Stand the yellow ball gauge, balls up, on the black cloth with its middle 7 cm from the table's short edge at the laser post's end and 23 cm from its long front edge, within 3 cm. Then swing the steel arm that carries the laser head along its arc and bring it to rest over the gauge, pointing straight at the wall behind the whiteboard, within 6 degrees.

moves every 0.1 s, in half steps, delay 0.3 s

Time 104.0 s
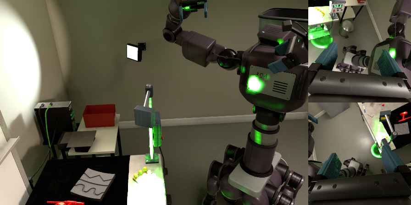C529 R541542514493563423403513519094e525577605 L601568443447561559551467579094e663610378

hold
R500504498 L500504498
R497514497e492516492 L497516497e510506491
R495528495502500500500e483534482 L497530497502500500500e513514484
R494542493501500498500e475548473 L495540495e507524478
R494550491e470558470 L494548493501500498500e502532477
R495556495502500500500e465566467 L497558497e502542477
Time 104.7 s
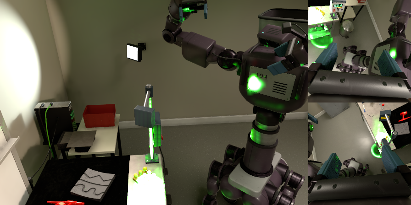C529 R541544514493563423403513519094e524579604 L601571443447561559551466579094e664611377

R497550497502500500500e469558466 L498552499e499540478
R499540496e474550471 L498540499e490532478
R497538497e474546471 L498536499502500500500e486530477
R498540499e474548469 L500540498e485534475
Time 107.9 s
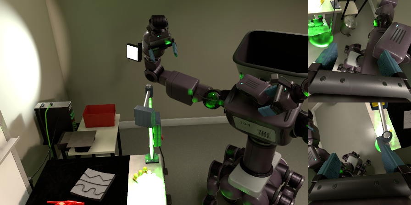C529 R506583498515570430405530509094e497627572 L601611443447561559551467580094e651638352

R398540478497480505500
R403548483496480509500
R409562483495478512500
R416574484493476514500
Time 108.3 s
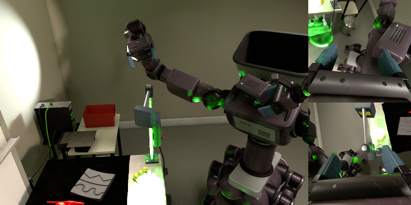C529 R484588492524570432405530497094e498624572 L601611443447561559551467580094e651638352

R428586483494476516500
R440592482492476516500
R454598481492476518500
R466604478494476518500
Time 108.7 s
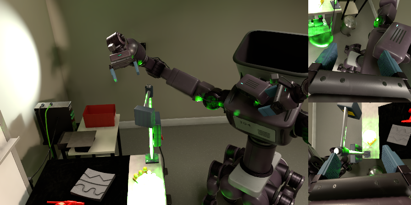C529 R465602489529569434404521480094e498621571 L601611443447561559551467580094e651638352

R481608474496476516500e498508500
R493608471498478515500e498504500
R501606471499482515500e502494500
R509602469499482513500e508470492
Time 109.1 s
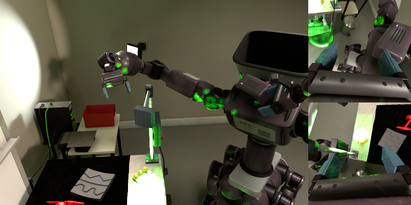C529 R456623484533569436408508462094e497624571 L601611443447561559551467580094e651638352

R518602467501482512500e510448481
R524602463503484512500
R531604459504484509500
R535604458506486509500
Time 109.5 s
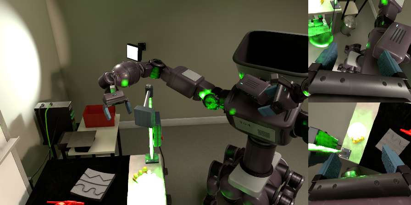C529 R457646477535572440414499449094e498621570 L601611443447561559551467580094e651638352

R536598456506488509500
R540594455506488507500
R546590453510488506500
R548590453512490505500
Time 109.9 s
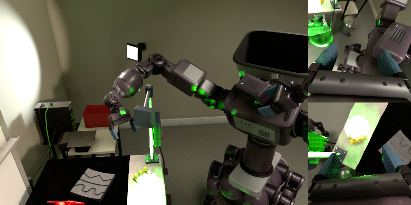C529 R463668469535577446420494440094e499611561 L601611443447561559551467580094e651638352

R547584455512490505500
R544574460514492505500
R535554469514494505500
R524538480511494503500e498510457
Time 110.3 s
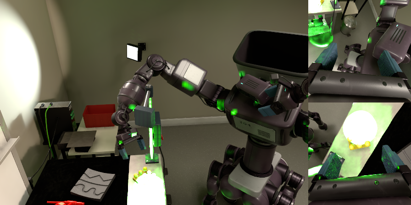C529 R473688459536582455426496433094e497607545 L601611443447561559551467580094e651638352

R512520491507496502500e496510483
hold
hold
hold
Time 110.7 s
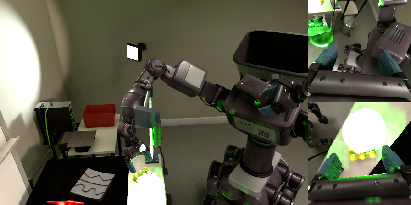C529 R480699453536587465430500429094e496608532 L602611443447561559551467580094e651638352

hold
hold
hold
R498500500
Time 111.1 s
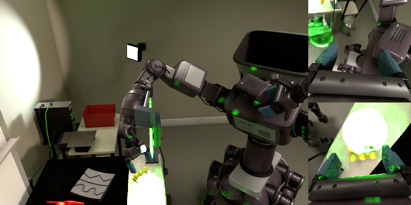C529 R480700453535587465430500429094e495608531 L601611443447561559551467580094e651638353

hold
hold
hold
hold
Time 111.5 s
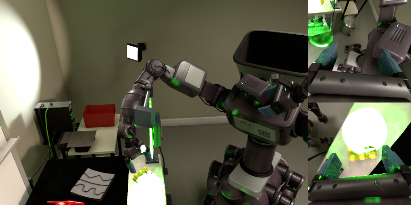C529 R479700453535587465430500429094e495608531 L601611443447561559551467580094e651638353

Re495512512
Re490524525
Re489528530
Re490528525
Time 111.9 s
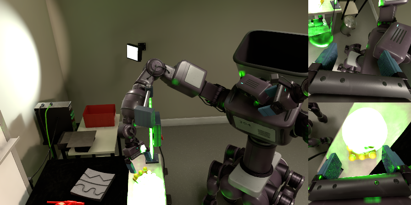C529 R480700453535587465430500429094e495608531 L601611443447561559551467579094e651638353

Re491526523
Re493524520
Re493526520
Re493528520
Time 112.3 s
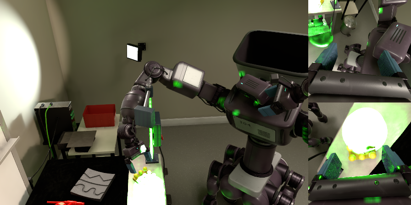C529 R480700453535587465430500429094e493614536 L601611443447561559551467580094e651638352

Re492530518
Re494528516
R498500500e496524516
Re497520513
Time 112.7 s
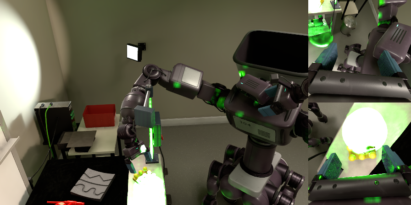C529 R480700453535587465430500429094e491619541 L601611443447561559551467579094e651638353

Re497520511
hold
hold
hold
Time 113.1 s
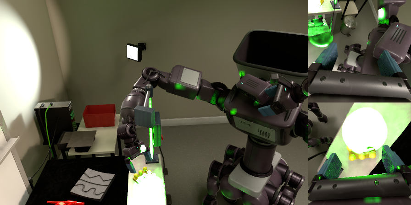C529 R480699453536587465430500429094e490625544 L601611443447561559551467580094e651638353

hold
hold
R500514498498500499500
R500526498497502497500
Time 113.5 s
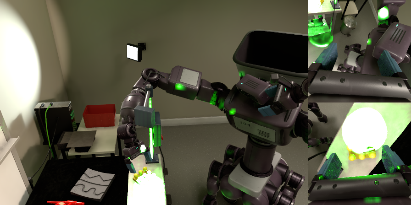C529 R480699453536587465430500429094e490626545 L602611443447561559551467580094e651638352

R500536498497502495500e498502484
R501540496495500495500e499498478
R505538495495500495500e498500476
R505534495e497506478
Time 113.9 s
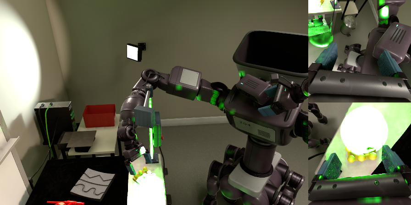C529 R479703453537586464429500429094e490627544 L601611443447561559551467580094e651638352

R505528495e498504482
R505522495
R503510497
hold
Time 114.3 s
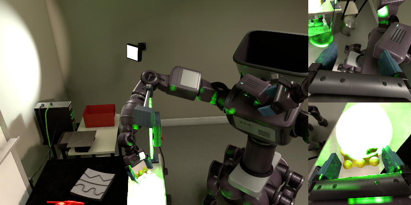C529 R480711452539584461429501429094e489627539 L601611443447561559551467580094e651638353

hold
R500500500500500500460
R500500500500500500460
R500500500500500500460
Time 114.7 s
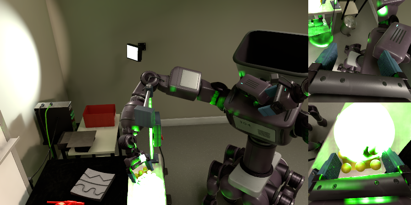C529 R481713451539584461429500429094e489628537 L601611443447561559551467580094e651638352

R500500500500500500460
R500500500500500500490
R500500500500500500490
R500498500500500500490
